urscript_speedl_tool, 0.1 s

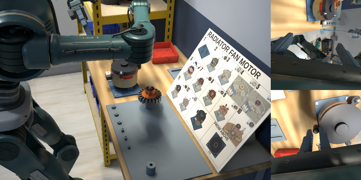R 20 588 1044, 0 100 0, -94 0 -35, 17. L -202 532 1204, 40 59 -70, -5 -75 -66, 110. Base. Camera 711, 0 57 82, 100 -1 0

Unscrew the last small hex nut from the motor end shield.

speedl(in_tool([0.005, -0.004, 0.000, 0.00, 0.00, 1.18]), a=5) # right
rq_move(215) # right
speedl(in_tool([0.000, 0.000, 0.000, 0.00, 0.00, 0.00]), a=5) # left
rq_move(0) # left
set_base([0.000, 0.000, 0.00])
